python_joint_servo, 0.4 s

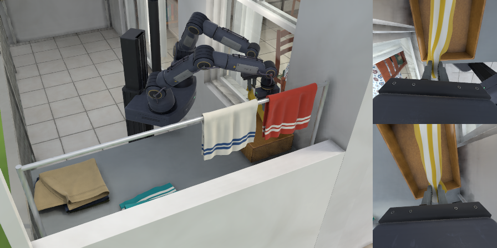R joints -9 50 7 60 -24 73 78, 614 -112 1043, 5 6 -100, 83 55 8, 13. L joints -61 57 -64 85 28 65 -57, 506 55 1044, 7 6 -100, -83 -56 -9, 13. Torso joints 568. Base. Camera 764 -1737 2143, -27 75 -60, 94 33 0
right.servo_j([-0.165, 0.874, 0.126, 1.044, -0.414, 1.270, 1.356])
right.gripper.move(0.013)
left.servo_j([-1.070, 0.993, -1.112, 1.481, 0.482, 1.139, -0.989])
left.gripper.move(0.013)
torso.move(0.568)
base.move(0.000, 0.000, 0.000)

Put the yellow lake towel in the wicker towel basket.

right.servo_j([-0.138, 0.985, 0.156, 0.901, -0.432, 1.256, 1.169])
right.gripper.move(0.007)
left.servo_j([-1.070, 1.072, -1.121, 1.463, 0.529, 1.096, -0.829])
left.gripper.move(0.007)
